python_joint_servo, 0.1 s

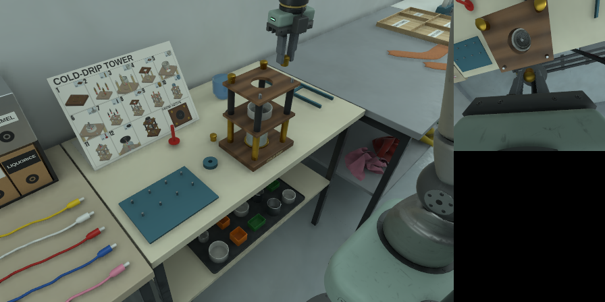R joints 4 13 -4 94 1 73 1, 511 -60 342, 0 1 -100, -16 -99 -1, 24. Torso joints 519. Base. Camera 30 561 690, 57 -49 -66, -65 -76 1
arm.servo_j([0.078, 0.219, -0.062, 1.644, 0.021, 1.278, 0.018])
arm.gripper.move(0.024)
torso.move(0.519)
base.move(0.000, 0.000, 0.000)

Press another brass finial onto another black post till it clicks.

arm.servo_j([0.135, 0.257, -0.088, 1.642, 0.027, 1.243, -0.068])
arm.gripper.move(0.013)
